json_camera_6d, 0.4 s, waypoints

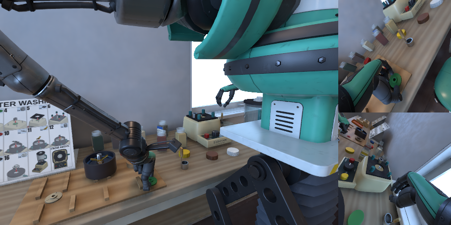R 311 -46 958, -23 94 25, -97 -24 0, 10, tips 15 35 124, 21 59 125, 4 60 125, -12 60 122, -27 62 109. L -62 224 529, 3 97 24, -6 24 -97, 21, tips 17 -22 107, 17 -71 108, 6 -44 66, -10 -40 58, -21 -40 53. Base. Camera 343, -3 -97 -24
{"right": {"position": [0.311, -0.046, 0.958], "rotation": [-0.061, 0.241, -0.969, -0.971, -0.241, 0.002], "gripper": 0.010, "thumb": [0.015, 0.035, 0.124], "index": [0.021, 0.059, 0.125], "middle": [0.004, 0.060, 0.125], "ring": [-0.012, 0.060, 0.122], "little": [-0.027, 0.062, 0.109]}, "left": {"position": [-0.062, 0.224, 0.529], "rotation": [0.998, -0.015, -0.063, -0.058, 0.237, -0.970], "gripper": 0.021, "thumb": [0.017, -0.022, 0.107], "index": [0.017, -0.071, 0.108], "middle": [0.006, -0.044, 0.066], "ring": [-0.010, -0.040, 0.058], "little": [-0.021, -0.040, 0.053]}, "base": [0.000, 0.000, 0.000]}

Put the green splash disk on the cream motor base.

{"right": {"position": [0.311, -0.046, 0.959], "rotation": [-0.061, 0.241, -0.969, -0.971, -0.241, 0.002], "gripper": 0.011, "thumb": [0.015, 0.035, 0.124], "index": [0.021, 0.059, 0.125], "middle": [0.004, 0.059, 0.125], "ring": [-0.012, 0.060, 0.122], "little": [-0.027, 0.061, 0.109]}, "left": {"position": [-0.062, 0.213, 0.526], "rotation": [0.998, -0.015, -0.063, -0.058, 0.237, -0.970], "gripper": 0.006, "thumb": [0.017, -0.026, 0.106], "index": [0.018, -0.067, 0.106], "middle": [0.006, -0.045, 0.065], "ring": [-0.010, -0.043, 0.057], "little": [-0.021, -0.041, 0.052]}, "base": [0.000, 0.000, 0.000]}
